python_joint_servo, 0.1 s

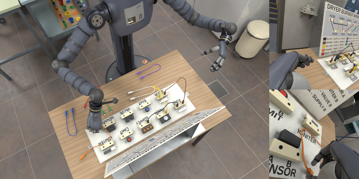R joints 22 61 -22 102 27 -82 36, 515 -501 26, -15 -31 -94, 93 -37 -2, 10, tips 15 29 124, 15 65 125, 6 44 74, -10 40 66, -21 39 60. L joints 23 36 3 96 89 -78 13, 539 236 139, -15 -79 -59, -96 25 -9, 96, tips 15 12 123, 21 -106 124, 4 -106 125, -13 -107 122, -28 -104 102. Torso joints 671. Camera 941 -442 1131, -42 20 -89, 51 86 -4
right.servo_j([0.376, 1.064, -0.376, 1.785, 0.470, -1.440, 0.632])
right.gripper.move(0.010)
right.move_thumb(0.015, 0.029, 0.124)
right.move_index(0.015, 0.065, 0.125)
right.move_middle(0.006, 0.044, 0.074)
right.move_ring(-0.010, 0.040, 0.066)
right.move_little(-0.021, 0.039, 0.060)
left.servo_j([0.406, 0.622, 0.053, 1.672, 1.549, -1.367, 0.224])
left.gripper.move(0.096)
left.move_thumb(0.015, 0.012, 0.123)
left.move_index(0.021, -0.106, 0.124)
left.move_middle(0.004, -0.106, 0.125)
left.move_ring(-0.013, -0.107, 0.122)
left.move_little(-0.028, -0.104, 0.102)
torso.move(0.671)

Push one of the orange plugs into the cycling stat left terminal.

right.servo_j([0.396, 1.059, -0.413, 1.797, 0.436, -1.458, 0.592])
right.move_index(0.015, 0.064, 0.126)
right.move_ring(-0.010, 0.041, 0.066)
